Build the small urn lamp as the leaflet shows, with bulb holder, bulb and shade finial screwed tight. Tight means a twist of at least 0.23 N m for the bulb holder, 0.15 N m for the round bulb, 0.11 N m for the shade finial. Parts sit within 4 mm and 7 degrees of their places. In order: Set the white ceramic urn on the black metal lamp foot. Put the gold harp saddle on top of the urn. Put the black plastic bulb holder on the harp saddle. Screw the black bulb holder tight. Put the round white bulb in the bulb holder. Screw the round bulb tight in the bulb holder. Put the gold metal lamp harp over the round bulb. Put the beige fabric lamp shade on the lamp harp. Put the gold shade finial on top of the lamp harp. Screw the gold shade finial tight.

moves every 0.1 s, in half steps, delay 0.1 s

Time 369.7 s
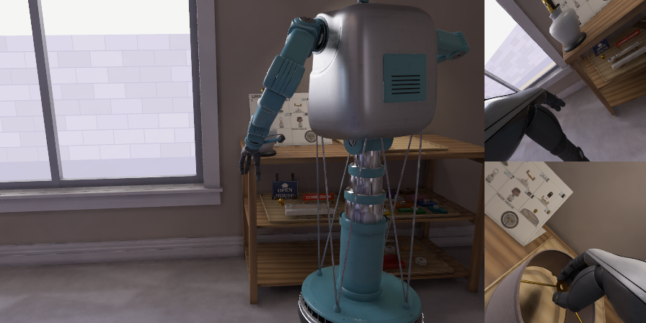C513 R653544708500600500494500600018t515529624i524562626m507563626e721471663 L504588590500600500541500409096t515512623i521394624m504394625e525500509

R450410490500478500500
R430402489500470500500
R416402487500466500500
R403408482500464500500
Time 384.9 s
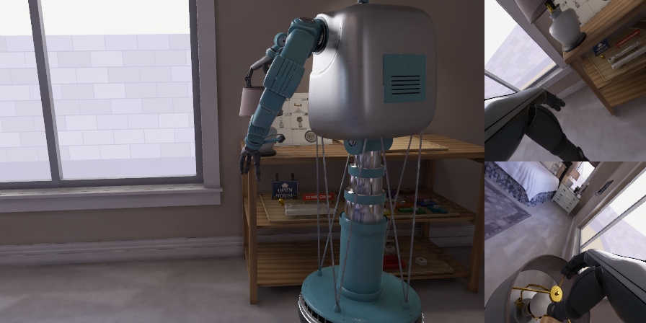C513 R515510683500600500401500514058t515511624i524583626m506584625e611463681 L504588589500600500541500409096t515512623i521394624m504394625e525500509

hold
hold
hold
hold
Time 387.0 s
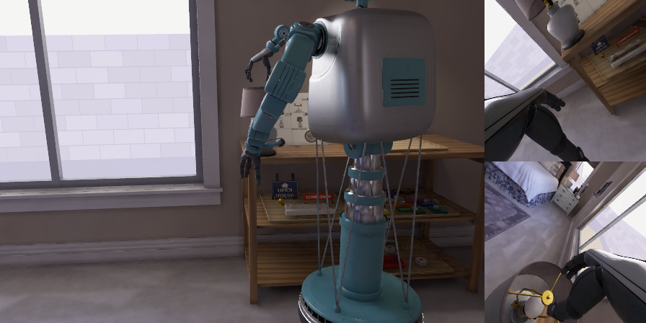C513 R515502683500600500401500514058t515511624i524583626m506584625e611460682 L504593589500600500541500409096t515512623i521394624m504394625e526504509

R500498500500500500500e497516506 L500538500e507534505
Re497520506 L500542500e505538505
Re497520508 L500542500e505536505
Re497520508 L500542500e505536505
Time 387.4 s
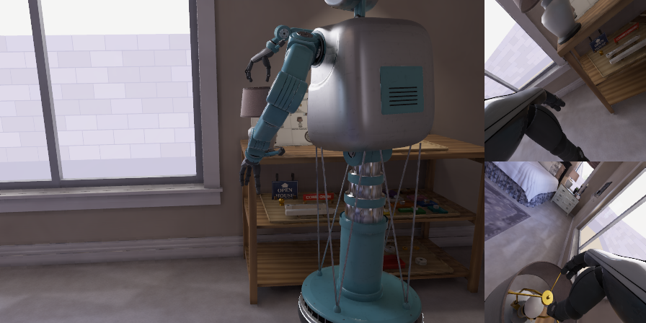C513 R515501683500600500401500514058t515511624i524583626m506584625e611464683 L504602589500600499541499409096t515512623i521394624m504394625e527512510

Re495522507 L500542500e505536505
Re495522507 L500540500e505534505
Re495518505 L500536500e505530505
R500500498e497516504 L500532500e505528505
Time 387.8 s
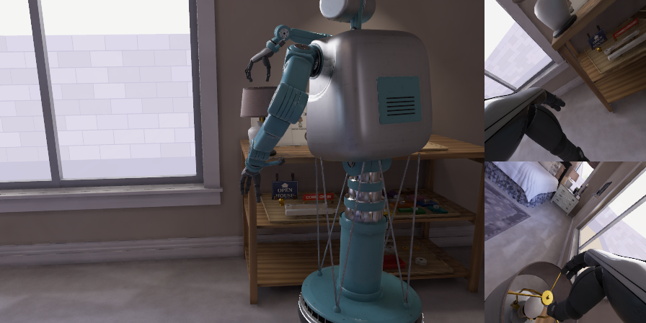C513 R515501683500600500401500514058t515511624i524583626m506584625e610468685 L504611589500600500541500409096t515512623i521394624m504394625e528519512

R500500498e497514504 L500528500e505524505
R500504500e496514502 L500522500e502518504
Re498508502 L500514500e502512504
L500510500
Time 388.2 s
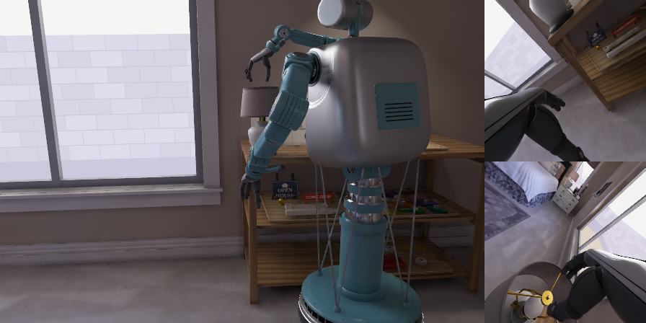C513 R515501683500600500401500514058t515511624i524583626m506584625e609471685 L503615590500600500541500409096t515512623i521394624m504394625e529523512

L500504500
hold
hold
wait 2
R509486507e508484503
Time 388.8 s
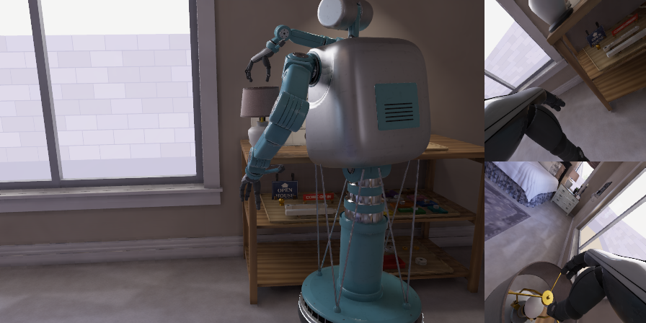C513 R515502683500600500401500514058t515511624i524583626m506584625e609471685 L503615590500600500541500409096t515512623i521394624m504394625e529523513

R524472517500502500500t501501500e525470507 Le498500500
R557472535500508500500i500499500m500499500e558464525
R587482551500514500500t500501500m500498500e588474543
R609498563500520500500t500504500i500498500e607486551
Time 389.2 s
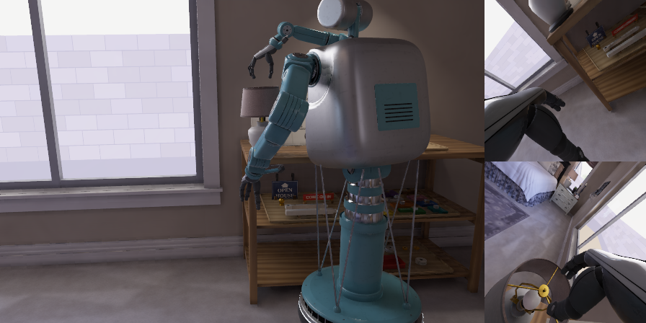C513 R523497688500600501402500518057t515511624i524583626m506583625e620465690 L503616589500600500541500409096t515512623i521394624m504394625e529523513

R615508564500526500500t500501500m500498500e613496546
R615516562498528498500t500503500i500498500e612502536
R611520560498528498500t500499500i500499500m500499500e608506526
R611522560500528498500t500499500e605506517
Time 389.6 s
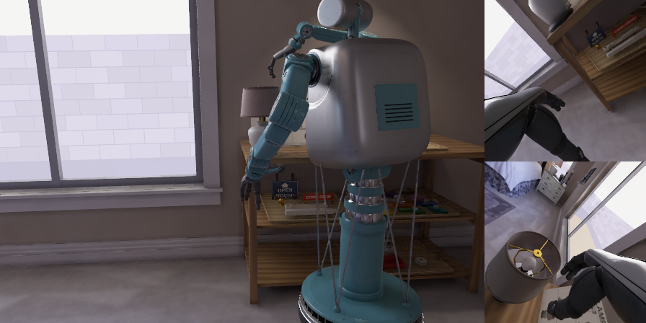C513 R547499701499600500406499535053t515514625i524581626m506581625e644465698 L504616589500600500541500409096t515512623i521394624m504394625e529523513

R612522558500528498500t500500499
R615528560500528498500t500501500i500499500m500499500
R615528564500528500500t500501500i500499500m500499500
R613530562500528498500t500504500i500498500m500498500e599522489
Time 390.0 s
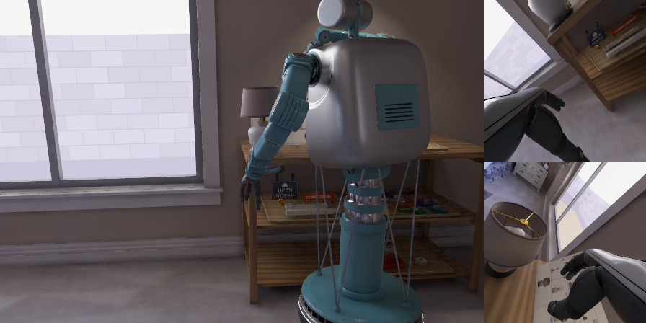C513 R571504713499600501416499554052t515514624i524580626m506581625e667469700 L503616590500600500541500409096t515512623i521394624m504394625e529523513

R611530560500528498500t500501500e589522485
R606532559500528498500t500503500i500498500m500498500e584528481
R606534557500528500500t499500500i500499500m500499500e580530478
R606540557500528500500e575534474
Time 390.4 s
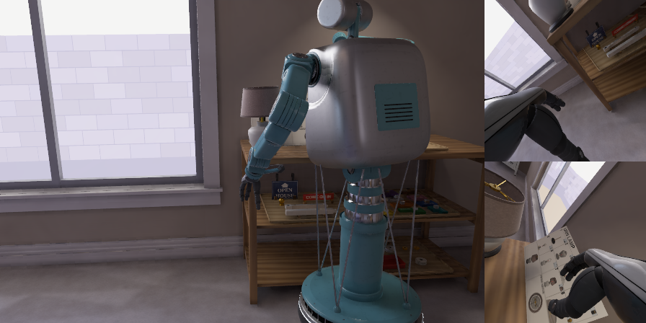C513 R594511726499600501428499570048t515516624i524579626m506579625e685475696 L503616589500600500541500409096t515512623i521394624m504394625e529523513

R608540557500528498500t500499500e571530469
R608542559500528498500e562532468
R607540561500528500500e556530469
R607542561500528500500e549528470
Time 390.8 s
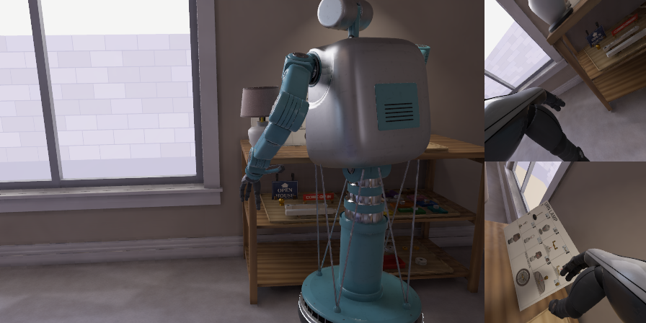C513 R617519738499600500444499583048t515515624i524578626m506578625e699482689 L503616590500600500541500409096t515512623i521394624m504394625e529523513

R607542561500528498500
R607544561500528498500
R607548561500528500500
R607550561502528500500
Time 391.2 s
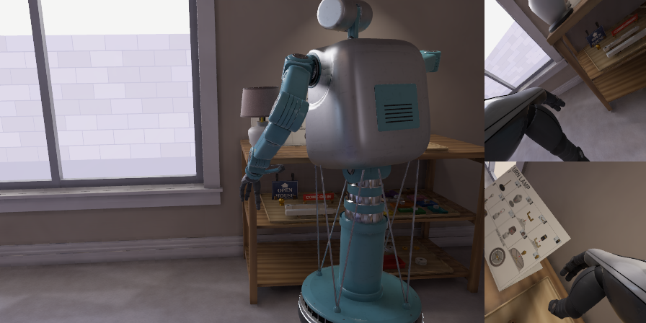C513 R639528751500600500462500593048t515515624i524578626m506578625e707488683 L503615590500600500541500409096t515512623i521394624m504394625e529523512

R606550559502530500500
R606552555500528500500e513510488
R604558555500528498500
R598562556502528498500
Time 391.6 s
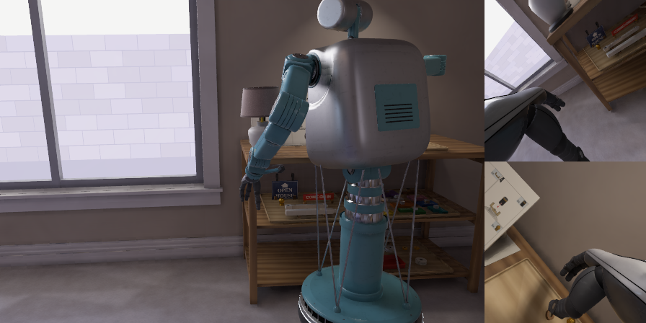C513 R662539763499600500482500598048t515515624i524578626m506578625e710490680 L503615590500600500541500409096t515512623i521394624m504394625e529523513

R594568554502528500500
R591572553502528500500
R589578551502528500500
R578584544500520500500
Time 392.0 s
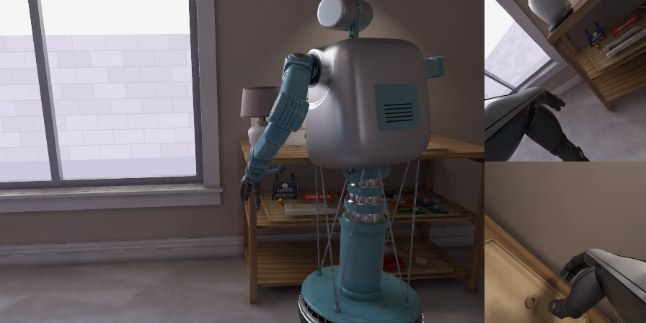C513 R682554774500600500502500600048t515515624i524578626m506578625e707495683 L503616590500600500541500409096t515512623i521394624m504394625e529523513

R563586536500512500500
R539572523
R518550512
R505526505e489506507
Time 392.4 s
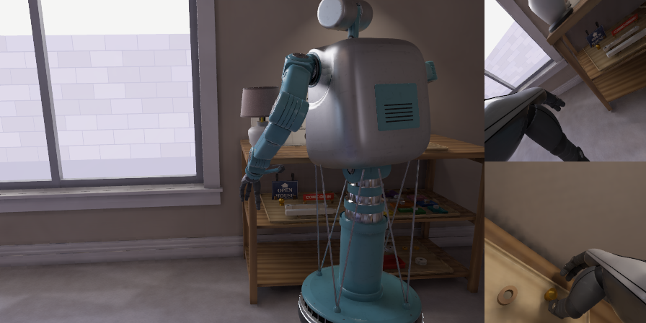C513 R694570781500600499510501599048t515515624i524578626m506578625e701501688 L504615590500600500541500409096t515512623i521394624m504394625e529523513

R502510502
R500502502
hold
hold
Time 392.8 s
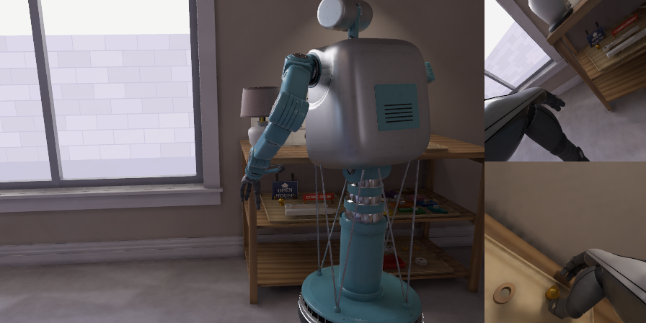C513 R695572781500600500510500599048t515515624i524578626m506578625e701500689 L503616590500600500541500409096t515512623i521394624m504394625e529523512

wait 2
R502510502
R502518502
R502530502
R502534502
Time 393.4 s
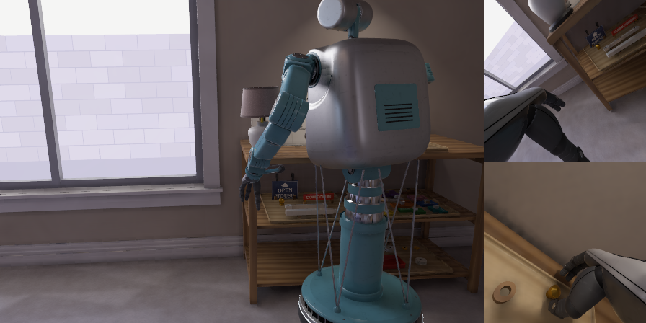C513 R695575781500600500510500599048t515515624i524578626m506578625e699502690 L503616590500600500541500409096t515512623i521394624m504394625e529523513

R502528502502500498500
R500516500
hold
hold
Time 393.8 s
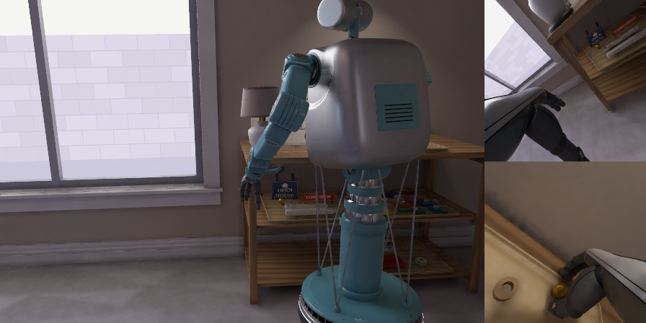C513 R695580781501600501510499599048t515515624i524578626m506578625e698504690 L503616590500600500541500409096t515512623i521394624m504394625e529523513

hold
Rt500505500i500495500m500495500
hold
Ri500495500m500495500
Rt500504500i500494500m500495500
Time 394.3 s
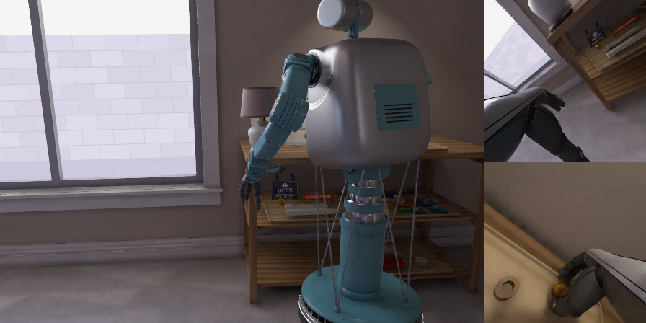C513 R695580781501600501510499599040t515519624i524574626m506574625e698504690 L503616590500600500541500409096t515512623i521394624m504394625e529523513

Rt500504500i500494500m500495500
Rt500504500i500494500m500495500
Rt500504500i500494500m500495500
Rt500504500i500494500m500495500
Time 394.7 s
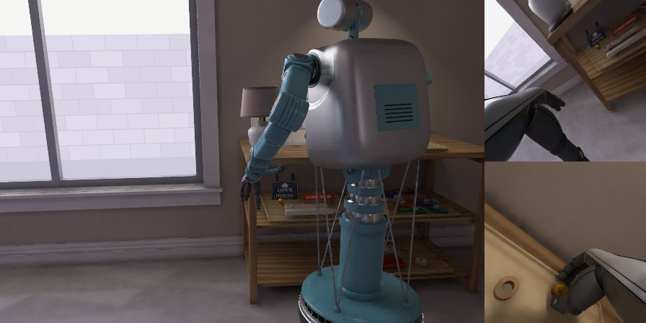C513 R695580781501600501510499599029t515523624i524567626m506568625e698504690 L503616590500600500541500409096t515512623i521394624m504394625e529523513

Rt500504500i500494500m500495500
Rt500504500i500494500m500495500
Rt500504500i500494500m500495500
Rt499500500i500499500m500497500
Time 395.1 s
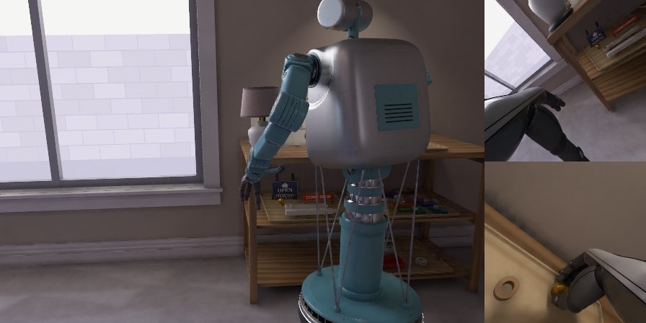C513 R695580781501600501510499599020t515527625i524561626m506562626e698504690 L503616590500600500541500409096t515512623i521394624m504394625e529523513

Rt500505499i499497499m500499499
Rt501509498i499496498m500498498
Rt501512497i499494498m500496498
hold
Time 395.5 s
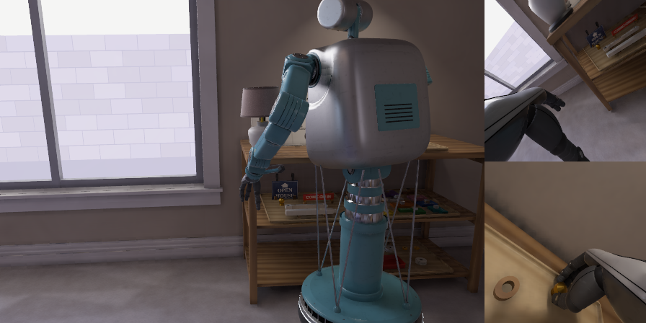C513 R695580781501600501510499599018t515528624i524559626m506562625e698504690 L503616590500600500541500409096t515512623i521394624m504394625e529523513

Rt501512497i499494498m500495498
hold
R500494502i499493498
R500484502
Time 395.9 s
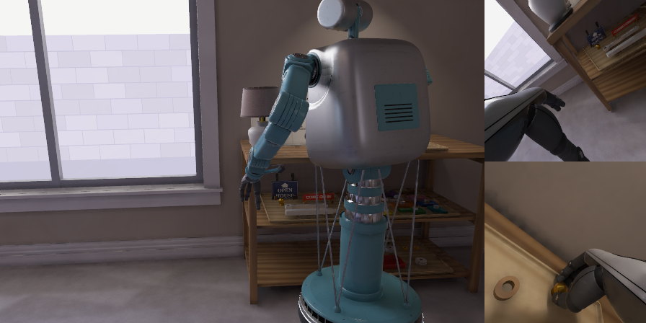C513 R695579782501600501510499599017t515528624i524559626m507562625e698504690 L503616590500600500541500409096t515512623i521394624m504394625e529523513

R500466500
R500450498
R500452500
R500464500
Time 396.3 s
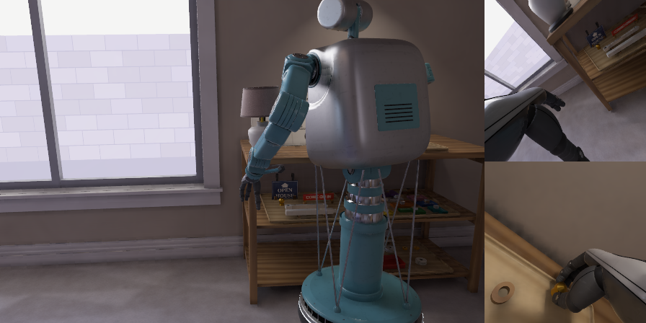C513 R695571781501600501510499599017t515528624i525559626m507562625e701500689 L503615589500600500541500409096t515512623i521394624m504394625e529523513

R498482500
hold
hold
hold
R499480496498500502500
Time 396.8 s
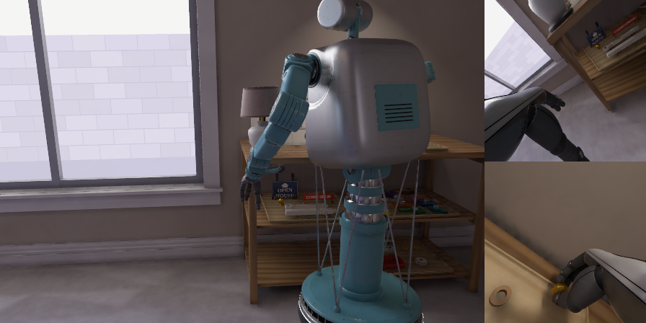C513 R695569782501600501510499599017t515528624i525559626m507562625e701500688 L503616590500600500541500409096t515512623i521394624m504394625e529523513

R496458488498494502500
R488430473498474502500
R480412456500452500500
R474400441500438500500t502511497i498494498
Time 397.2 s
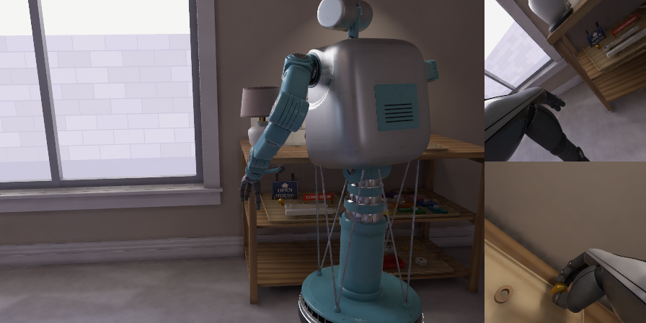C513 R693558778499600500498500600017t515528624i525559626m507562625e708496682 L503616590500600500541500409096t515512623i521394624m504394625e529523513

R469396431500432500500
R464398426498428502500
R464402422498428502500
R463404418498428500500
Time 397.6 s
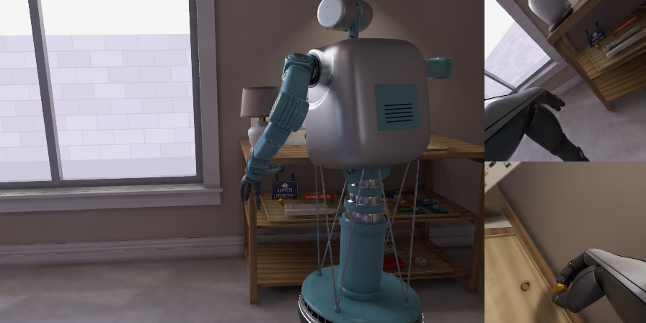C513 R687537763500600500451500587017t515528624i524559626m507562625e716493673 L503616589500600500541500409096t515512623i521394624m504394625e529523513

R463404414500428500500
R460404412498428502500
R458408411498428502500
R456410413498428500500
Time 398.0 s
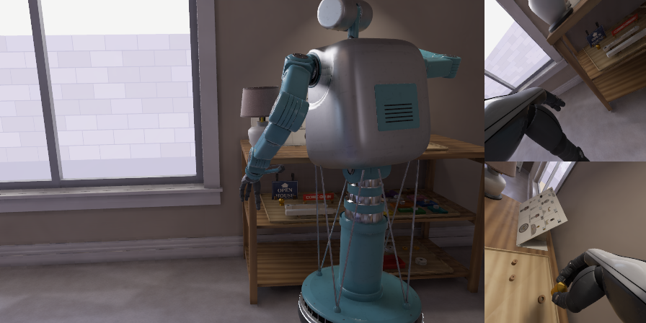C513 R679517745499600501415499552017t516528624i524559626m507562625e718491670 L503616590500600500541500409096t515512623i521394624m504394625e529523513

R455412413498428500500e486476516
R450414412498428500500e484470520 Le500502500
R448416410498428500500
R448420406498428500500
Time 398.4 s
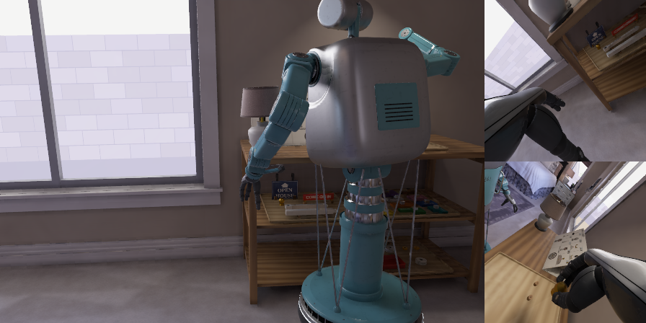C513 R669499727499600501400499504017t516528624i524559626m507562625e715486673 L504616589500600500541500409096t515512623i521394624m504394625e529523513

R447424402498430500500
R449440400498436500500
R449460404498448500500
R463492430498468500500
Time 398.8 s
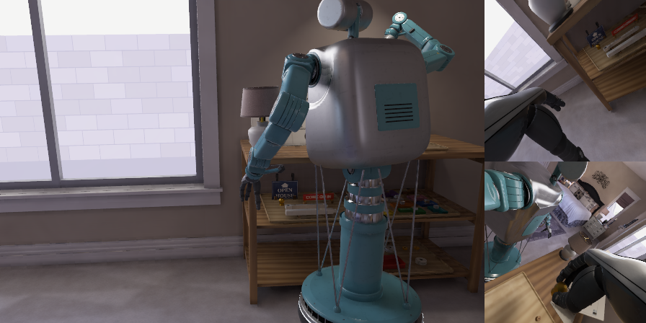C513 R659485707499600501409500458017t516528624i524559626m507561625e711481677 L503616589500600500541500409096t515512623i521394624m504394625e529523513

R480516458
R494518483
R497508494
R498502500498500500500
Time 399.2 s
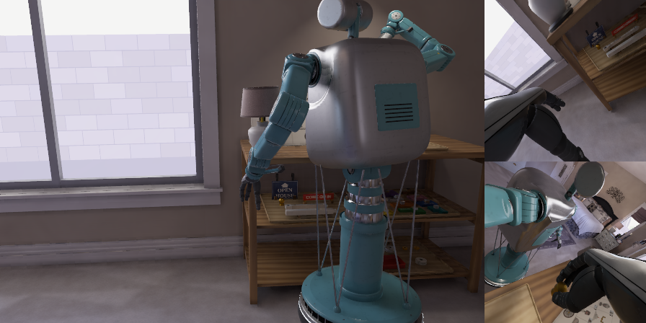C513 R655487699499600500414500449017t516529624i524559626m507561625e713483676 L504615590500600500541500409096t515512623i521394624m504394625e529523513

hold
hold
B500501503
B501505513
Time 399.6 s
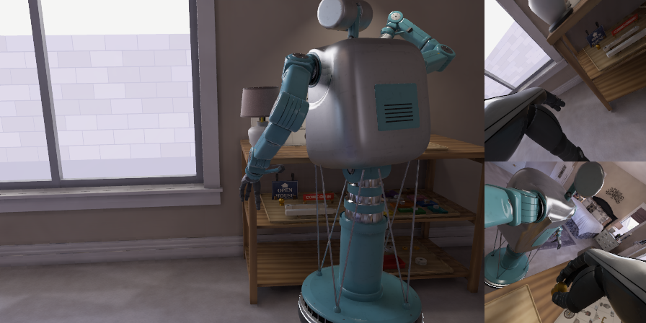C513 R655487699499600500414499449017t516529624i524559626m507561625e712483676 L503615589500600500541500409096t515512623i521394624m504394625e529523512

B502510526
B503514539
B504518551
B504522560
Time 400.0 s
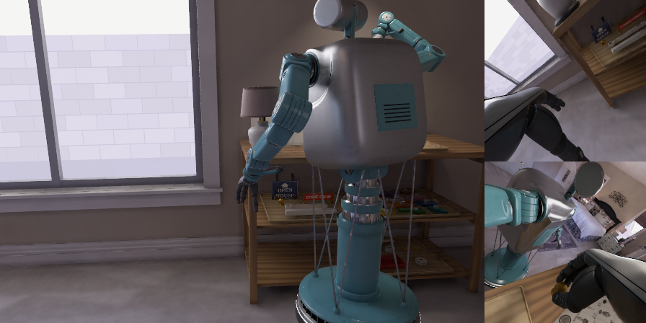C513 R639487702499600499419499442017t516529624i524559626m507561625e696483686 L499615579500600500549500413096t515512623i521394624m504394625e532523503

B504525567
B504526572
B504527574
B505527573
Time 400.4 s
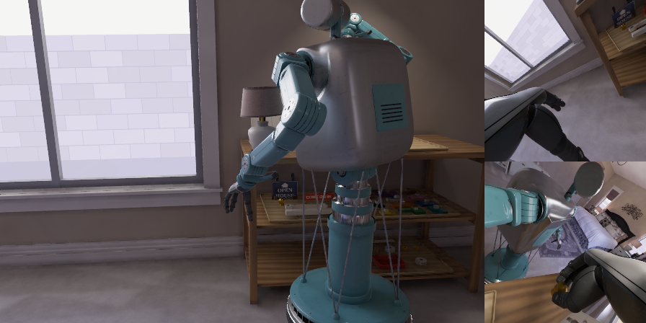C513 R603487702499600499433499426017t516529624i524559626m507561625e661483699 L491616553500600500566500425096t515512623i521394624m504394625e540523485

B505525570
B504523565
B503520557
B503517546
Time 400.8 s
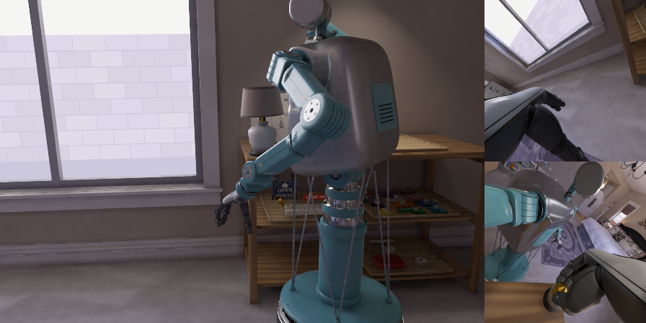C513 R568487696500600499449499414017t516529624i524559626m507561625e627483704 L490616526500600500580500440096t515512623i521394624m504394625e551523470

B502512534
B502507520
B501503508
R502500502
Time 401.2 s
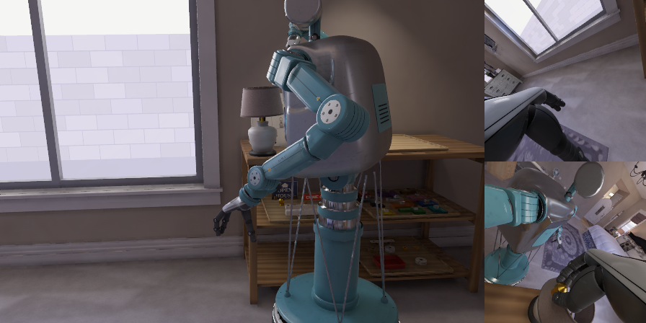C513 R554487690500600499457499410017t516529624i524559626m507561625e614483704 L491616515500600500585500447096t515512623i521394624m504394625e555523466

hold
hold
hold
R498498498
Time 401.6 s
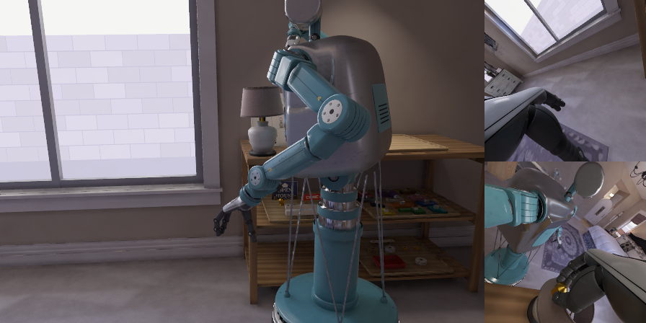C513 R554487690500600499457499410017t516529624i524559626m507561625e615483704 L491616515500600500585500447096t515512623i521394624m504394625e555523466

R485492496500496500500
R467486492502492500500
R435494484502484498500
R408506478500476500500
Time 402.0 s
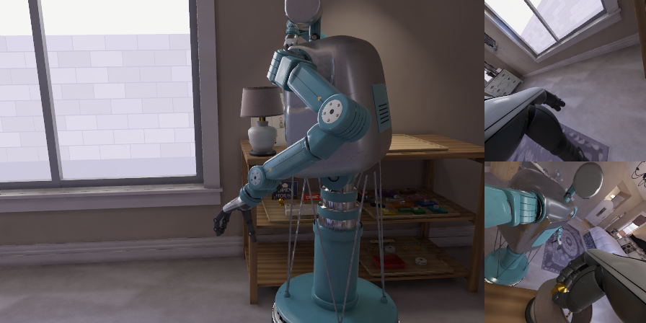C513 R549485689500600500461500408017t516529624i524559626m507561625e607480705 L491615515500600500585500447096t515512623i521394624m504394625e555523466

R390524476500470500500
R388538476500466500500
R400556479500468500500e407498496
R419566482500472502500e427508495
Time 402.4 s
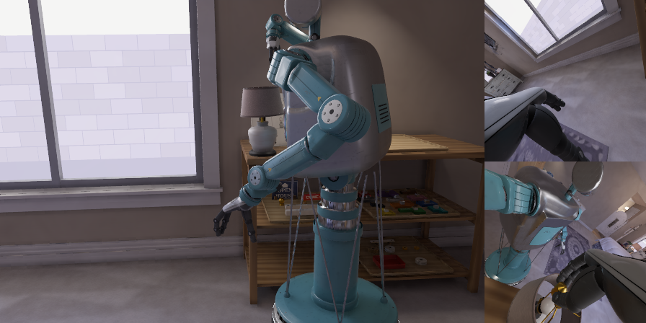C513 R527491684501600500483500402017t516529624i524559626m507562625e586477706 L491616515500600500585500447096t515512623i521394624m504394625e555523466

R450558490500480502500e459514497
R477542497500490502500
R494522499
R500510498
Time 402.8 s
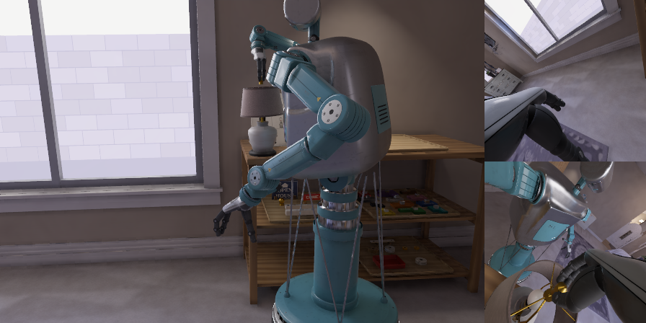C513 R518502682500600500495500400017t516529624i524559626m507562625e580480706 L491616515500600500585500447096t515512623i521394624m504394625e555523466

R498502498
hold
hold
hold
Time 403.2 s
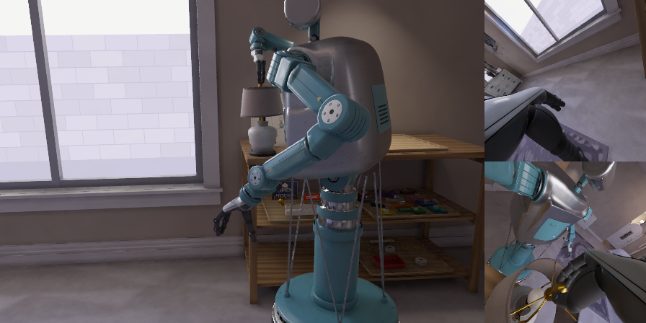C513 R517502682500600500495500400017t516529624i524559626m507562625e580480706 L491616515500600500585500447096t515512623i521394624m504394625e555523466

hold
hold
R502500500
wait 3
R500502500
R502506500
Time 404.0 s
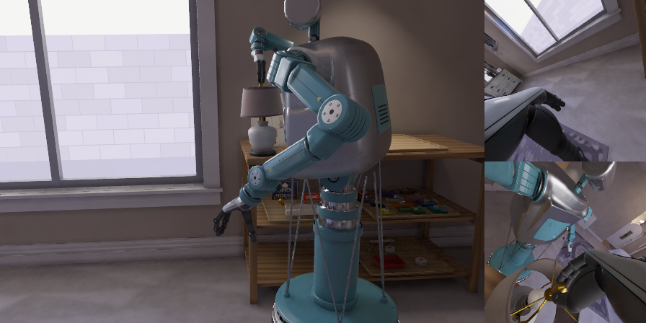C513 R518503682500600500495500400017t516529624i524559626m507562625e580480706 L491616515500600500585500447096t515512623i521394624m504394625e555523466

R502508498
R502508498
R502506500
R500506502
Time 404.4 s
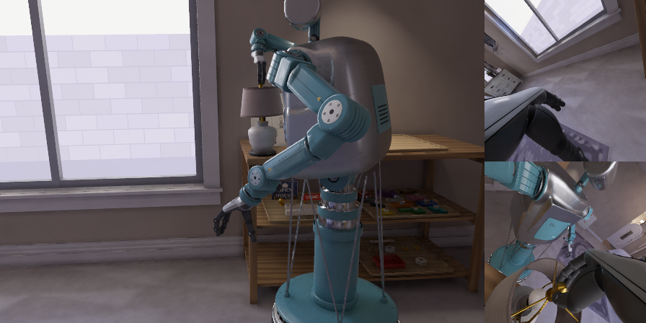C513 R518504682500600500495500400017t516529624i524559626m507562625e581481706 L491616515500600500585500447096t515512623i521394624m504394625e555523466

R500504500500504500500
R500502498500512500500
R498500498500522500500
R498500500500530500500
